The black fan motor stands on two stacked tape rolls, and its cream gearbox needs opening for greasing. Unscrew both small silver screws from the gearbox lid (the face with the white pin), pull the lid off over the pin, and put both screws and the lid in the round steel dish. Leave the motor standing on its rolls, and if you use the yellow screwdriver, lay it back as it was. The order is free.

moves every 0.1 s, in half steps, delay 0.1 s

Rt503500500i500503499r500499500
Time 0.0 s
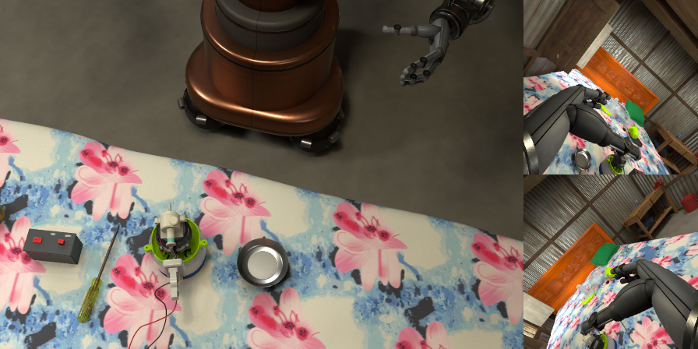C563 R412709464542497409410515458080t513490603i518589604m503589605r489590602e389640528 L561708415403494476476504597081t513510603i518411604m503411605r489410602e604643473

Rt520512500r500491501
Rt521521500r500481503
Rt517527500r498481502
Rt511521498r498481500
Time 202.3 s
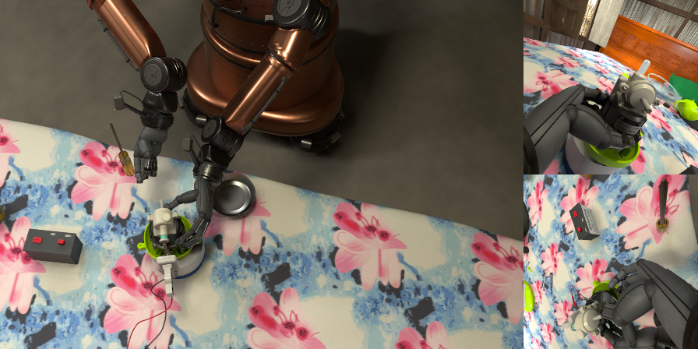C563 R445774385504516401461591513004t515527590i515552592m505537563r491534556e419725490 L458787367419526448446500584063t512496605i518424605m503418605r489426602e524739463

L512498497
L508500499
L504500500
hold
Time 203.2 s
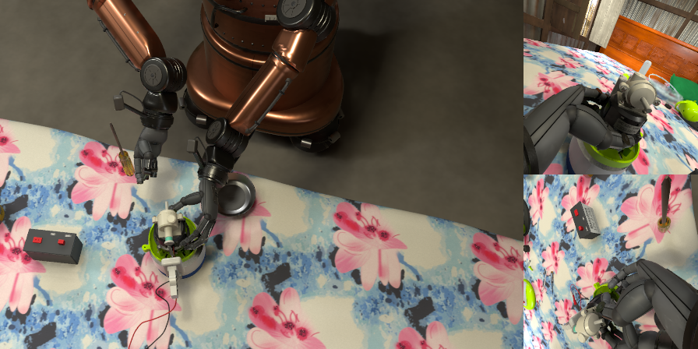C563 R446774384506513401461592510004t515527590i515552592m505537563r491534556e419726491 L461787366419526448446500584062t512496605i518424605m503418605r489426602e526739462

R514506473482480498500
R512506473482482498500
R512506473484484497500
R512504473488488497500
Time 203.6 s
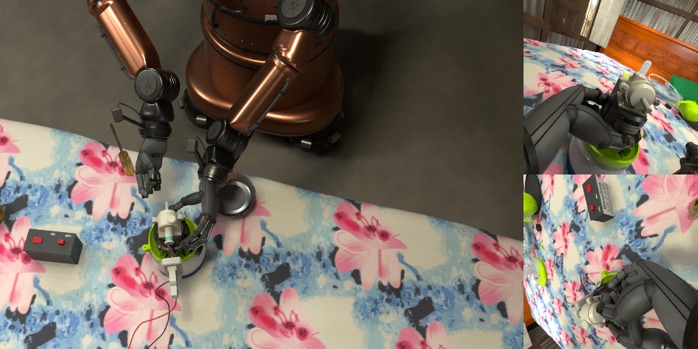C563 R449775377520499402463593492004t515527590i515552592m505537563r491534556e421730491 L461787366419526448446500584062t512496605i518424605m503418605r489426602e526739462

R512504473492492499500
R510502473496496500500
R510502477498498500500
R507500487
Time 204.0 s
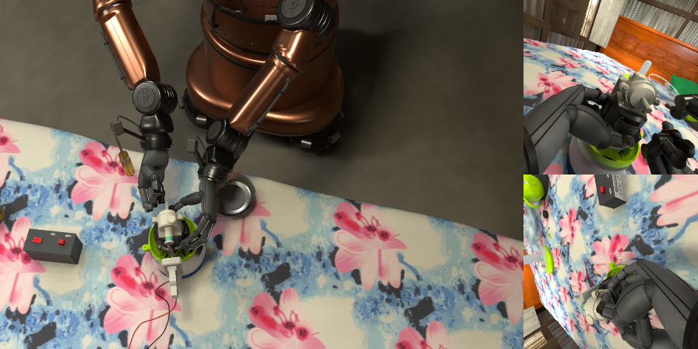C563 R452775371527493404465592483004t515527590i515552592m505537563r491534556e426732488 L461787366419526448446500584062t512496605i518424605m503418605r489426602e526739462

R504500496
hold
hold
R498498504505504493500
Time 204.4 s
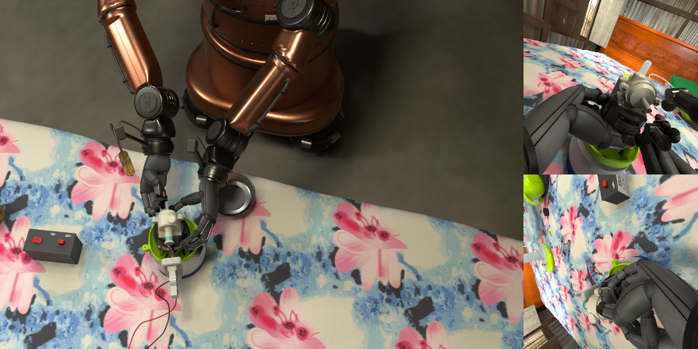C563 R453776369527492404466592483004t515527590i515552592m505537563r491534556e428732487 L461787366419526448446500584062t512496605i518424605m503418605r489426602e526739462

R497498510509510485500
R497498510511512483500
R497500510511510483500
R499498510509510483500e492500505
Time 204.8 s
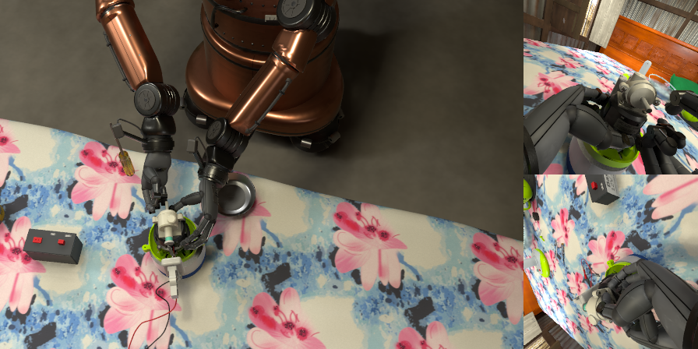C563 R452776371521496402473596490004t515527590i515552592m505537563r491534556e427731487 L461787366419526448446500584062t512496605i518424605m503418605r489426602e526739462

R499498510509510485500e494502505
R499500506507506491500
R500498502
hold
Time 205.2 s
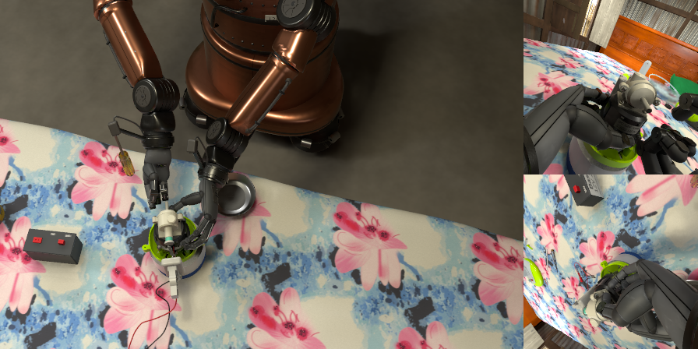C563 R451776373514500401483598498004t515527590i515552592m505537563r491534556e426730488 L461787366419526448446500584062t512496605i518424605m503418605r489426602e526739462

hold
hold
Rt500497504i499504505
Rt500487511i498515512
Rt500476514i497529513
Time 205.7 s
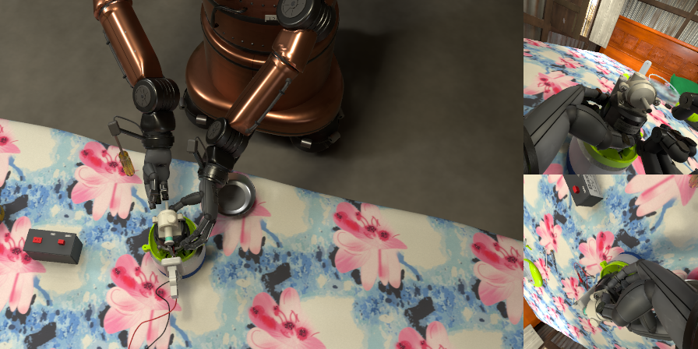C563 R451776373514500401482598498007t515526593i514554595m505537563r491534556e426730488 L461787366419526448446500584062t512496605i518424605m503418605r489426602e526739462

Rt500469509i498529507
Rt499475503i500522500
Rt498485499
Rt498493499
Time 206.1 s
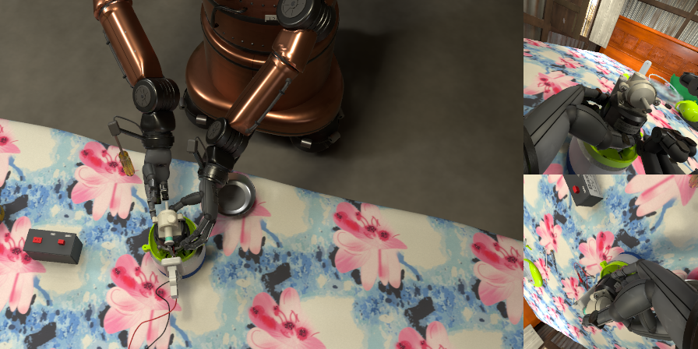C563 R451776373514500401482598498055t514494604i512587604m505537563r491534556e426730488 L461787366419526448446500584062t512496605i518424605m503418605r489426602e526739462

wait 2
Rt500506501i500495501
Rt500514501i500488501
Rt500515501i500488501
Rt500512500i500492499
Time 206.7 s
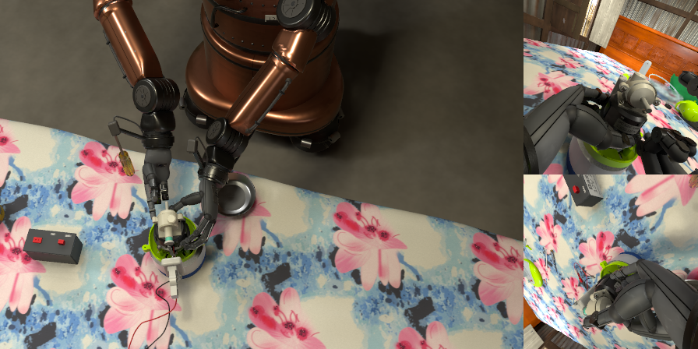C563 R451776373514500401482598498046t513499605i512578606m505537563r491534556e426730488 L461787366419526448446500584062t512496605i518424605m503418605r489426602e526739462

Rt500511500i500492499
Rt500513500i500490500
Rt500512500i500488500
Rt500510500i500488500
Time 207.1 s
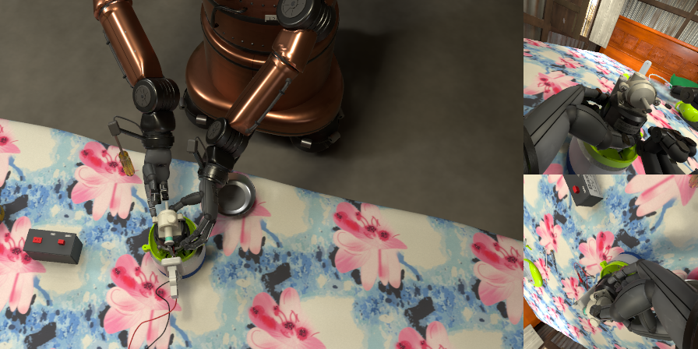C563 R451776373514500401482598498026t513513605i512567605m505537563r491534556e426730488 L461787366419526448446500584062t512496605i518424605m503418605r489426602e526739462

Rt500509500i500487500
Rt500509500i501489500
Rt501510497i502489497m500500499r500500499
Rt500503500i500497500m501500500r501500500
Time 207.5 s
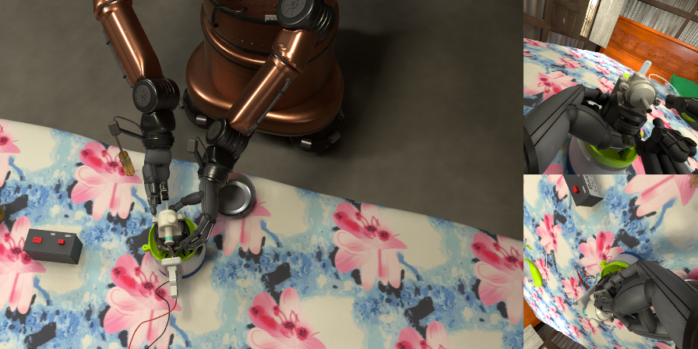C563 R451776373514500401482598498008t513524605i513553606m505537563r491534556e426730488 L461787366419526448446500584062t512496605i518424605m503418605r489426602e526739462

Rt500509497i501490497m500500499r500500499
Rt502521491i504479490m500500497r500500498
Rt500503499i500496499m499500500r499500500
Rt501511496i502491496m500500499r500500499
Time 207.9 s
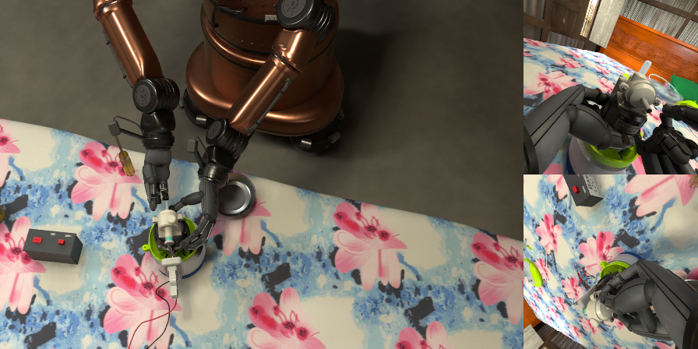C563 R451776373514500401482598498000t513534602i515542602m505537561r492534554e426730488 L461787366419526448446500584062t512496605i518424605m503418605r489426602e526739462

Rt500498501i499503501m500500502r500500501
Rt500494503i499508503r500500501
hold
Rt500495502i499506502r500500501
Rt500498500
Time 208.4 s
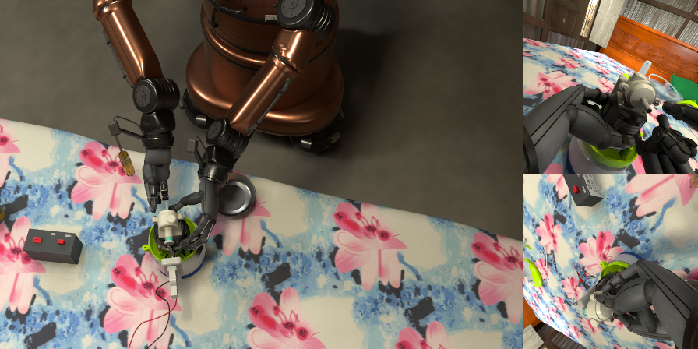C563 R451776373514500401482598498001t513529604i514549605m505537562r491534555e426730488 L461787366419526448446500584062t512496605i518424605m503418605r489426602e526739462

hold
hold
R500500496500502498500
R501500492
R501500492
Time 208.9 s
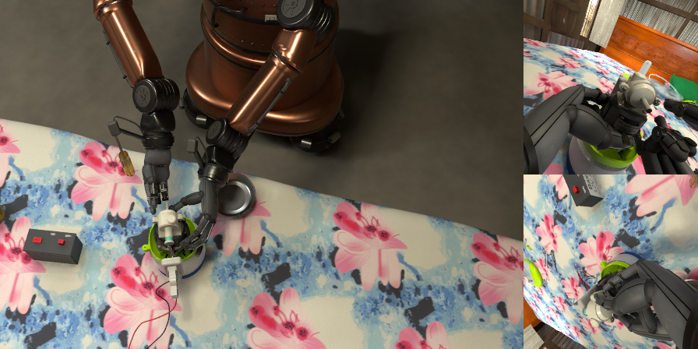C563 R451776372514500401483599498004t513527604i513551606m505537562r491534556e426730487 L461787366419526448446500584062t512496605i518424605m503418605r489426602e526739462

R501500492
hold
hold
hold
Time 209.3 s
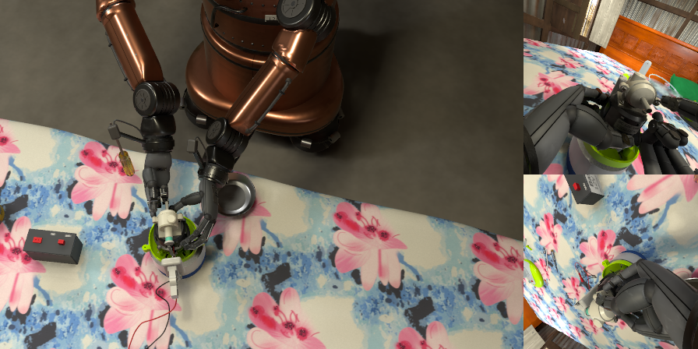C563 R451776371513500401483599498004t513527604i513551606m505537562r491534556e428730486 L461787366419526448446500584062t512496605i518424605m503418605r489426602e526739462

R500498496t500502500i500499500
R499498494t500509498i501491497m500500499r500500499
R501500494t500503500i500498500m500499500r501500500
R499500494t501511496i502489496m500500499r500500499
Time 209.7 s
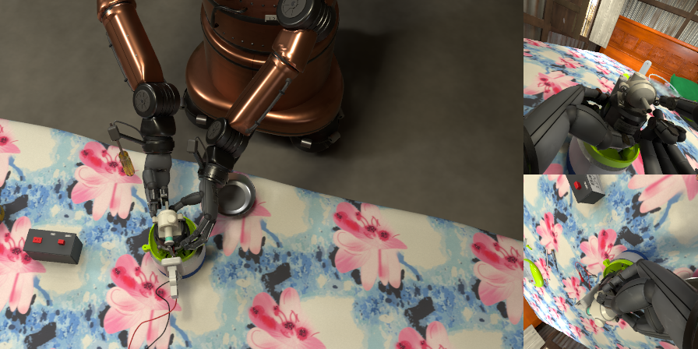C563 R451776370513500401483599498000t513532604i514546604m505537562r491534555e429730486 L461787366419526448446500584062t512496605i518424605m503418605r489426602e526739462

Rt500498501i500503501m500500501r500500501
hold
Rt500499500i500501500m500500501r500500501
Rt500497501i499502501
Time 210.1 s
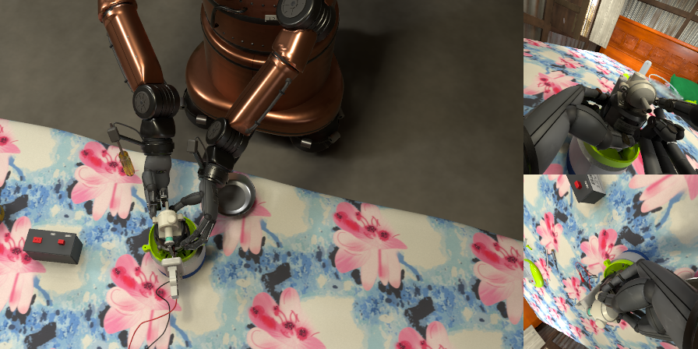C563 R451776369513500401483599498000t513532604i514547605m505537563r492534556e430730485 L461787366419526448446500584062t512496605i518424605m503418605r489426602e526739462

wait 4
Rt500501500
hold
R502500500
R504500498
hold
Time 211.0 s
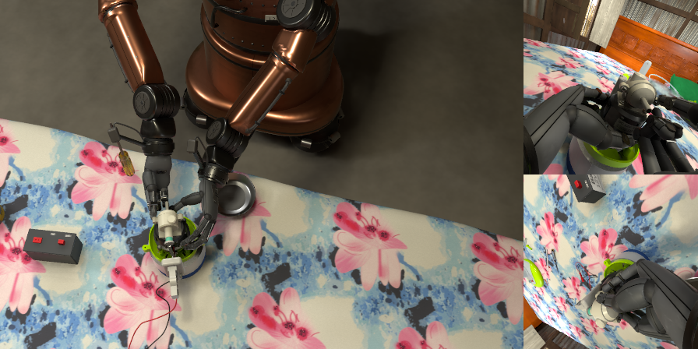C563 R452776369513500401483599498000t513530605i513549606m505537563r492534556e430730485 L461787366419526448446500584062t512496605i518424605m503418605r489426602e526739462

hold
hold
R500498498
R500496498
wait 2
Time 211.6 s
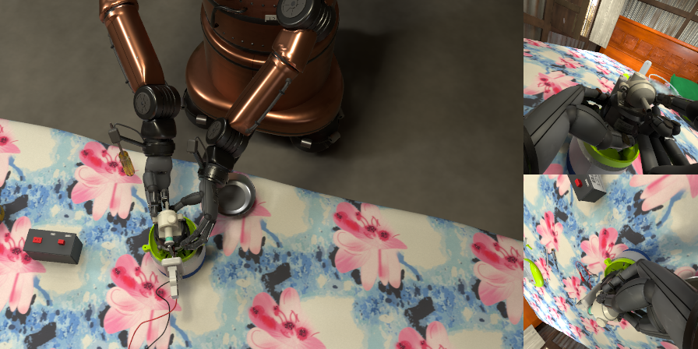C563 R452775369513500401483599498000t513530605i513549606m505537563r492534556e431730485 L461787366419526448446500584062t512496605i518424605m503418605r489426602e526739462

hold
R500498498t499501499
hold
Ri500499499
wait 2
Ri500498500
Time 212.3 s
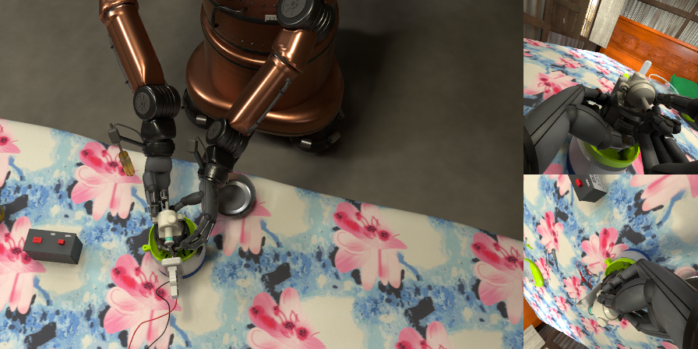C563 R452775368513500401483599498000t512531604i513549605m505537563r492534556e431729485 L461787366419526448446500584062t512496605i518424605m503418605r489426602e526739462

Rt501506498i501493498m500500498r500500499
Rm500500497r500500498
Rr500500497
R498498500m500500497
Rt501506498i501493498r500500498
Rt501507498m500500497r500500498
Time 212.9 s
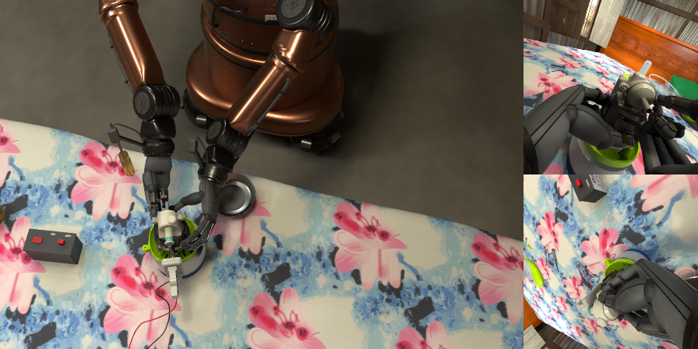C563 R452775369513500401483599498000t512533603i514546605m505537559r492534553e431729485 L461787366419526448446500584062t512496605i518424605m503418605r489426602e525739462

R502500500t501504499i501497499
Rr500501498
Rt500503499i501496498m500500499
Rt500504499i501495498m500500498r500501498
Rr500500498
Rt500503499m500500498r500501498
R502498500t500502500i500497499m500501498
hold
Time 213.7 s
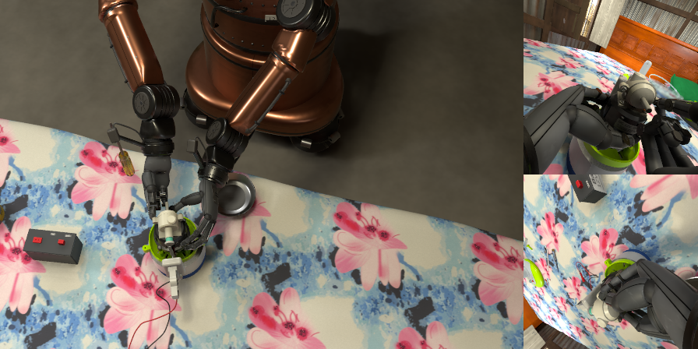C563 R451775369513500401483599498000t514535603i515545604m505537555r492535549e430729485 L461787366419526448446500584062t512496605i518424605m503418605r489426602e525739462

R502500500
Ri500496499
hold
Rt500503499i501496499
Ri501495499
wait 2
R502498500
hold
Rt500504499
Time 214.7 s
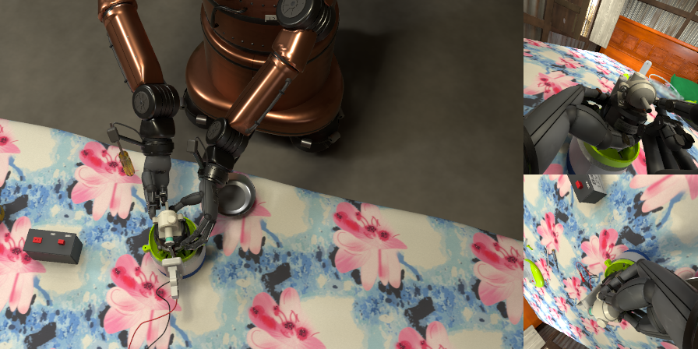C563 R451775369513500401483599498000t514535603i514544605m505538554r492536548e430729485 L461787366419526448446500584062t512496605i518424605m503418605r489426602e525739462

R500500500m500499501
Rt499500500i500499499m500498503r500499503
Rt499496501i499504500m500499507r500498506
Rt499494501i499506501m500500508
Rt499494501i499506501r500499504
Rt499495500m500500502r500500502
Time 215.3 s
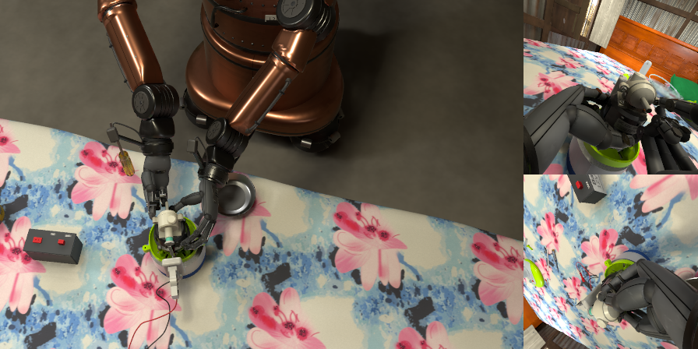C563 R451775369513500401483599498000t513532604i514547605m505536560r492534553e430729485 L461787366419526448446500584062t512496605i518424605m503418605r489426602e525739462

Rt500498500i500501500
Rr500500501
Rt500501500
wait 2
R500498500501500494500
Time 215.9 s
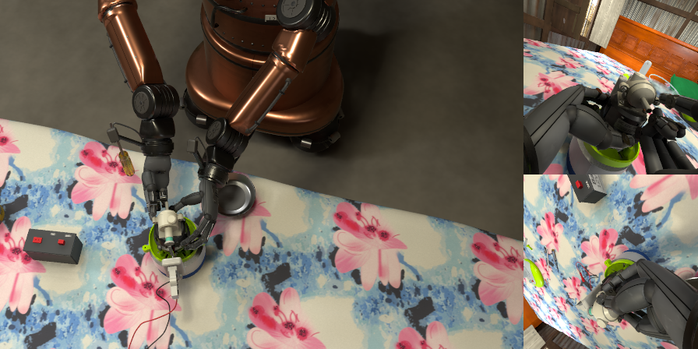C563 R451775369513500401483599498001t512529604i513550605m505536562r492534556e430729485 L461787366419526448446500584062t512496605i518424605m503418605r489426602e526739462

R500498500502500482500
R500498500502500476500
R500498502502500474500 Lm501513499
R498498502504500474500
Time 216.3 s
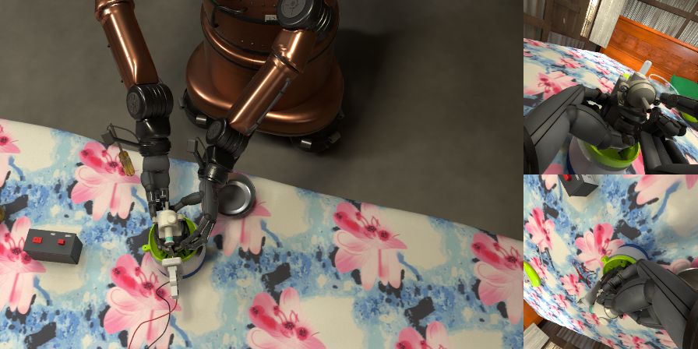C563 R452775369513500401497600500001t512529604i513550605m505536562r492534556e429729485 L461787366419526448446500584062t512496605i518424605m503418605r489426602e526739462

R498500500504500474500
R498498500503500472500
R500500500504500474500
R500500500502500476500
